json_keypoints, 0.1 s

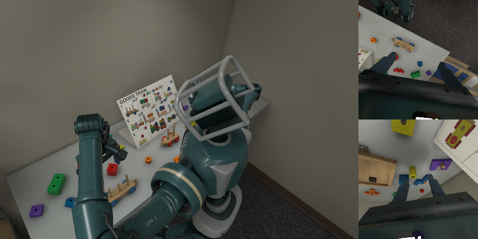R 356 -499 108, 21 -44 -87, 90 43 0, 49. L 274 314 343, 0 0 -100, 0 100 0, 110. Base. Camera -111 532 938, 37 -65 -66, -83 -55 8
{"right": {"points": [330.6, -446.3, 213.2, 324.7, -514.0, 108.4, 387.4, -484.1, 108.5]}, "left": {"points": [273.5, 314.2, 463.1, 273.6, 379.1, 343.0, 273.7, 249.1, 343.1]}, "base": [0.0, 0.0, 0.000]}

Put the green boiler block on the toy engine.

{"right": {"points": [336.1, -486.6, 191.2, 324.2, -559.0, 90.2, 389.8, -536.4, 90.0]}, "left": {"points": [273.7, 314.1, 463.0, 273.7, 379.1, 343.0, 273.8, 249.1, 343.1]}, "base": [-0.2, -0.1, 0.000]}
